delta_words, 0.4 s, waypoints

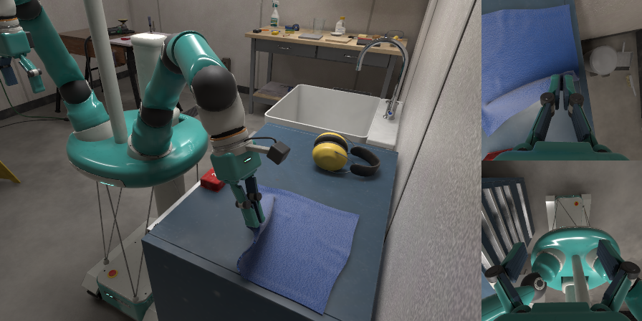R -527 263 739, 0 100 0, -89 0 46, 96. L 31 376 413, 30 92 -27, -65 -1 -76, 4. Camera 491, 1 53 85, 100 -2 0

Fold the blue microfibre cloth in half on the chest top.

R right 0 L right 50 down 13 near 53 tipnear 7 tipright 8 open 2
